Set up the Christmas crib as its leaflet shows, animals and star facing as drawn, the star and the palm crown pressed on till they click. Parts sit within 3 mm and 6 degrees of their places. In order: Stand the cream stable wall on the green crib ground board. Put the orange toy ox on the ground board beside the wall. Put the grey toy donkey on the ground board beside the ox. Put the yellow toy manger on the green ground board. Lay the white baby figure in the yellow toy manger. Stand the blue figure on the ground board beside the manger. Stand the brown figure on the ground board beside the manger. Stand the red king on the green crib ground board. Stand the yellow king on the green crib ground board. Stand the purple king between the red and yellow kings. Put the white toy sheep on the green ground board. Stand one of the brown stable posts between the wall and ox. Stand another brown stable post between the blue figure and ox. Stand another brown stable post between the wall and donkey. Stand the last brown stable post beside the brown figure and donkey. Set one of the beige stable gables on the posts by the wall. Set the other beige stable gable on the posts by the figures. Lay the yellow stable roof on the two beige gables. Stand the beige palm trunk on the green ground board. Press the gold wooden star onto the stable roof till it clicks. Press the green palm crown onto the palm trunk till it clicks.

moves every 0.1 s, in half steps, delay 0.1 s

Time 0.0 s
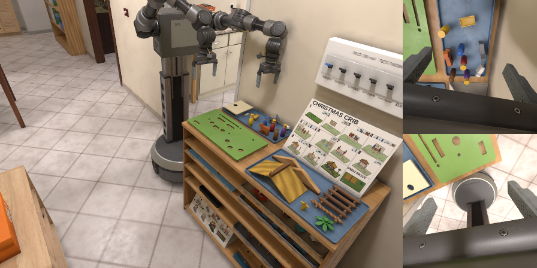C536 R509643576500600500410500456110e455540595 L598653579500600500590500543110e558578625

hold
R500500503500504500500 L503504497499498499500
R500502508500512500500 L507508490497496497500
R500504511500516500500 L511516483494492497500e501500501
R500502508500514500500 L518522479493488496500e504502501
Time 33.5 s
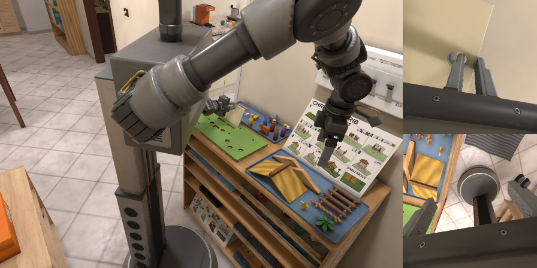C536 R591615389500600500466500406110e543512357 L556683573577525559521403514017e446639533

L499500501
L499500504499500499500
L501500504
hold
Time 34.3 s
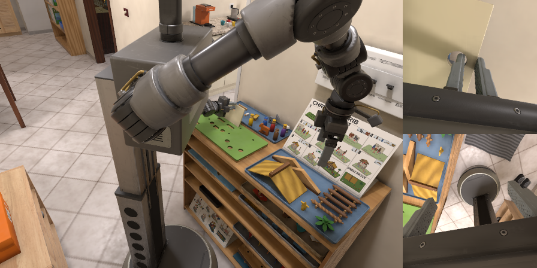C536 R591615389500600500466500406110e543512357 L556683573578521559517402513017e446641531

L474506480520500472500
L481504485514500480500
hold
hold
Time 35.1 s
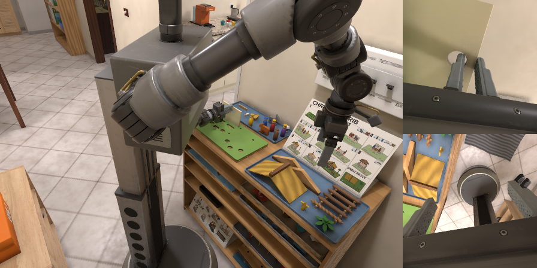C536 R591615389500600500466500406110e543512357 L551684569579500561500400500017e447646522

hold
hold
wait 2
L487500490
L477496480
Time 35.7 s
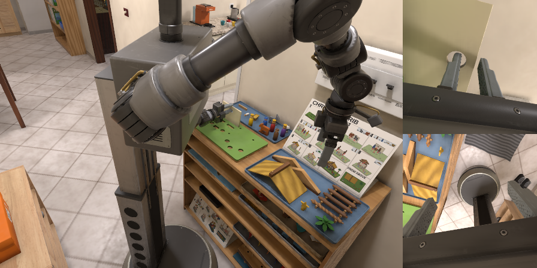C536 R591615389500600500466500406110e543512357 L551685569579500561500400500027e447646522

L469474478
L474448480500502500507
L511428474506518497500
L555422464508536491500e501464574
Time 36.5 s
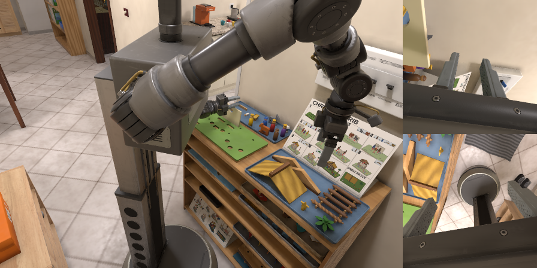C536 R590615389500600500466500406110e543513357 L561666558593491535493400494034e445636536

L580470455513558493500
L575476458513558496500
L573482460511560497500
L573486463513560498500
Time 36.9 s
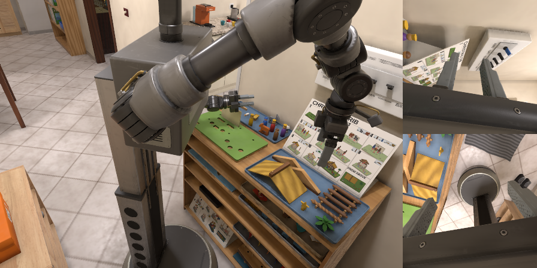C536 R590615389500600500466500406110e543512357 L578660549599484494484402490034e459631556

L568490465516558501500
L563496467517558503500
L558504467520556505500
L553510468521556507500
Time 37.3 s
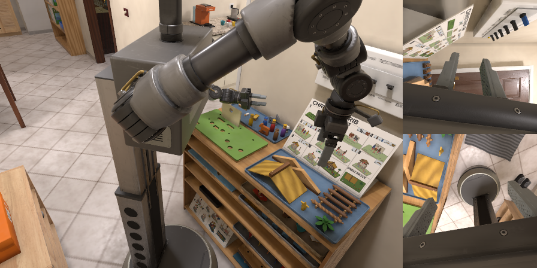C536 R591615389500600500466500406110e543512357 L592658542588487453479403488034e480623571

L548518474524554510500
L544526481527554510500
L537534488530550510500
L530538493534546508500
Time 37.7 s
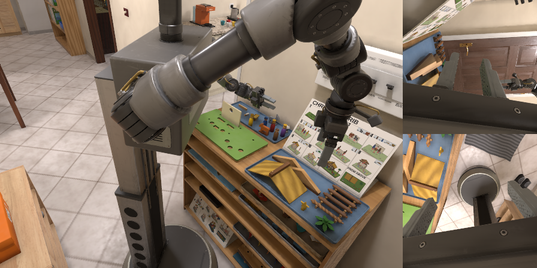C536 R590615389500600500466500406110e543512357 L603662537564501423479404481034e505615578

L518538496535538507500
L508536500535534504500
L503536503535532504500e576466485
L499536507540530502500e573466485
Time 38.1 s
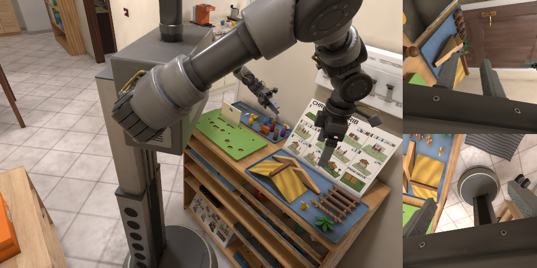C536 R591615389500600500466500406110e543512357 L607669536539523411476409466034e526606578

L494536509547532501500e571464482
L490534510552532498500
L486528511555532498500
L482524513558530495500
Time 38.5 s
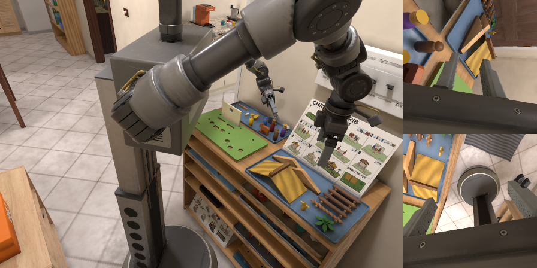C536 R591615389500600500466500406110e543513357 L607677538520550416467422446034e540600576

L480518514558530495500
L479512516559528497500
L480506517559526497500
L482502516559524497500
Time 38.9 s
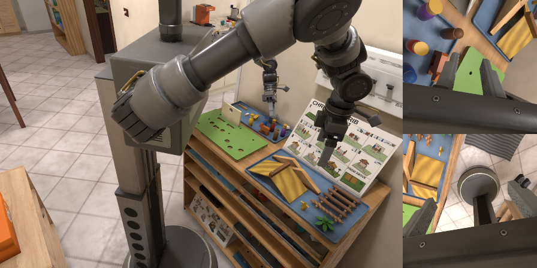C536 R590615389500600500466500406110e543512357 L603681541507579439453449428034e544591576

L485498513558524495500
L486496511557524497500
L485498513558524498500
L489516509547518498500
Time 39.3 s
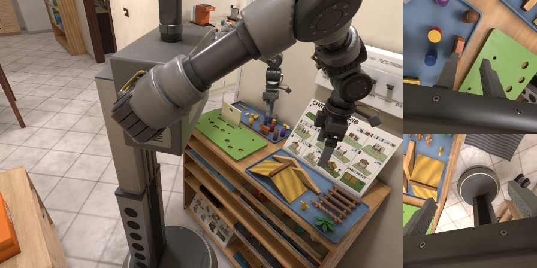C536 R591615389500600500466500406110e543513357 L599681544501597475440481422034e545588576

L494540506531512500500
L496548501516506501500
L499540501506502500500
L500522500
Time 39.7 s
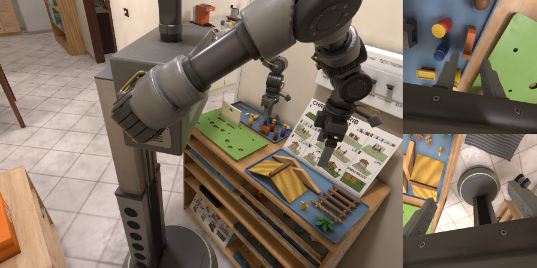C536 R591615389500600500466500406110e543513357 L598687546499600500432499426034e550592572

hold
hold
hold
hold
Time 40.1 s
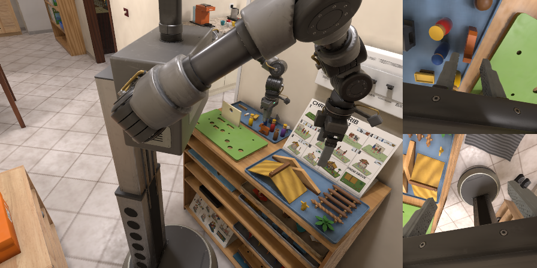C536 R590615389500600500466500406110e543512357 L598689546500600500432500426034e550593572

L500518500
L500538500
L499556499
L501560499e514524483
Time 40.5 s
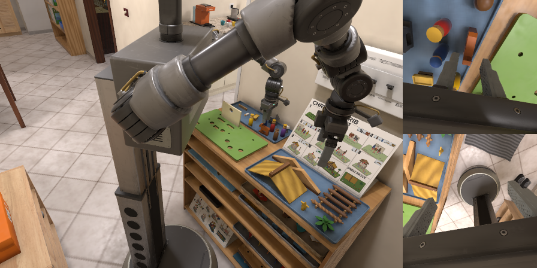C536 R591615389500600500466500406110e543513357 L597693546500600500432500426034e551595571

L500552500
L503536500
L501518501
hold
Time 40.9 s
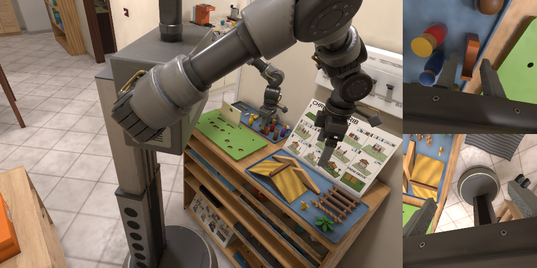C536 R591615389500600500466500406110e543512357 L598703546500600500432499426034e553599568

hold
L497498500501498499466
hold
L499500499500500500500
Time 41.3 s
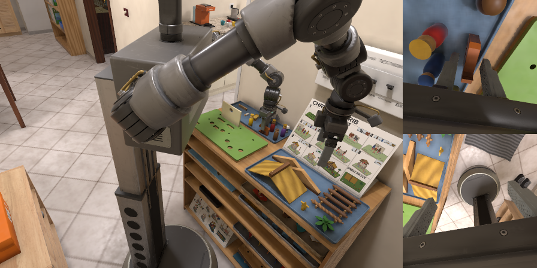C536 R590615389500600500466500406110e543512357 L598704546500600500433500426029e553599568

hold
hold
hold
L500484500
L499462501
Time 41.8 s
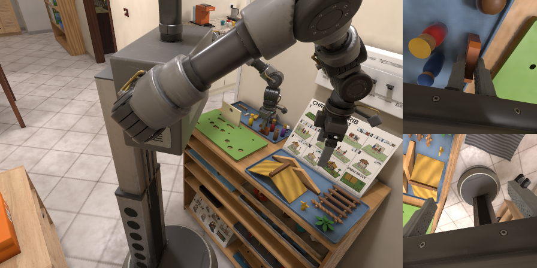C536 R591615389500600500466500406110e543512357 L598704546500600500433500426015e553599568

L497424503500498500500
L492396506500492500500
L477386512500472500500
L461394517501448499500
